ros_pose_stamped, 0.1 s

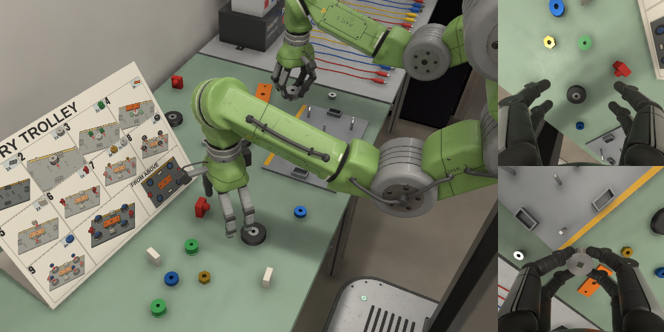R 484 -207 75, 1 -1 -100, 63 78 0, 15, tips 19 -16 145, 18 15 145, -18 14 145, -18 -16 145. L 434 251 101, -1 -1 -100, 76 -65 0, 95, tips 18 57 147, 18 -54 147, -18 -54 147, -18 54 147. Base. Camera 139 765 785, 31 -65 -69, -90 -44 0
right_pose: {position: {x: 0.4843, y: -0.2068, z: 0.0747}, orientation: {x: 0.332, y: 0.943, z: -0.003, w: 0.005}}
right_gripper: {position: 0.0155}
right_thumb: {thumb_x: 0.0193, thumb_y: -0.0162, thumb_z: 0.1448}
right_index: {index_x: 0.0184, index_y: 0.0153, index_z: 0.1450}
right_middle: {middle_x: -0.0184, middle_y: 0.0137, middle_z: 0.1448}
right_ring: {ring_x: -0.0184, ring_y: -0.0156, ring_z: 0.1453}
left_pose: {position: {x: 0.4341, y: 0.2510, z: 0.1008}, orientation: {x: 0.907, y: 0.421, z: -0.008, w: 0.003}}
left_gripper: {position: 0.0955}
left_thumb: {thumb_x: 0.0184, thumb_y: 0.0572, thumb_z: 0.1469}
left_index: {index_x: 0.0184, index_y: -0.0543, index_z: 0.1469}
left_middle: {middle_x: -0.0184, middle_y: -0.0543, middle_z: 0.1469}
left_ring: {ring_x: -0.0184, ring_y: 0.0543, ring_z: 0.1469}
base: {forward: 0.0000, left: 0.0000, turn_left: 0.000}

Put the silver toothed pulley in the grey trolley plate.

right_pose: {position: {x: 0.4368, y: -0.1667, z: 0.0681}, orientation: {x: 0.437, y: 0.900, z: -0.001, w: 0.002}}
right_gripper: {position: 0.0005}
right_thumb: {thumb_x: 0.0169, thumb_y: 0.0030, thumb_z: 0.1357}
right_index: {index_x: 0.0214, index_y: -0.0147, index_z: 0.1290}
right_middle: {middle_x: -0.0154, middle_y: -0.0123, middle_z: 0.1308}
right_ring: {ring_x: -0.0154, ring_y: 0.0154, ring_z: 0.1273}
left_pose: {position: {x: 0.4517, y: 0.3085, z: 0.0871}, orientation: {x: 0.815, y: 0.579, z: -0.003, w: 0.000}}
left_gripper: {position: 0.0811}
left_thumb: {thumb_x: 0.0184, thumb_y: 0.0512, thumb_z: 0.1470}
left_index: {index_x: 0.0184, index_y: -0.0433, index_z: 0.1469}
left_middle: {middle_x: -0.0184, middle_y: -0.0433, middle_z: 0.1469}
left_ring: {ring_x: -0.0184, ring_y: 0.0433, ring_z: 0.1469}
base: {forward: -0.0002, left: -0.0001, turn_left: 0.000}
